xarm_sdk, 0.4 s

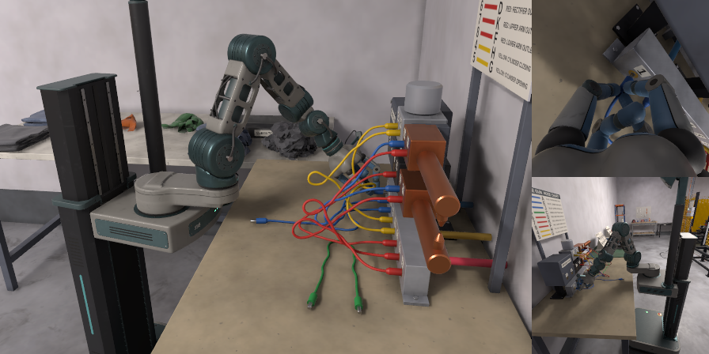R 578 309 42, 63 14 -76, 21 -98 0, 3, tips 0 -13 158, 20 0 156, 0 9 156, 23 0 98. Base. Camera 758 -962 601, -34 86 -38, 93 36 -2
arm.set_servo_cartesian([578.1, 309.1, 41.8, 179.9, -40.4, 12.2])
arm.set_gripper_position(16)
arm.move_thumb(0.0, -13.0, 158.0)
arm.move_index(20.2, 0.0, 155.8)
arm.move_middle(0.0, 8.9, 155.9)
arm.move_ring(23.4, 0.0, 98.2)
base.move(0.0, 0.0, 0.0)

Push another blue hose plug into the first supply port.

arm.set_servo_cartesian([586.6, 309.7, 38.4, 180.0, -44.2, 13.7])
arm.set_gripper_position(0)
arm.move_thumb(0.0, -5.3, 156.0)
arm.move_index(17.2, 0.0, 155.1)
arm.move_middle(0.0, -2.9, 149.6)
arm.move_ring(23.5, 0.0, 99.0)
base.move(-0.1, 0.0, 0.0)
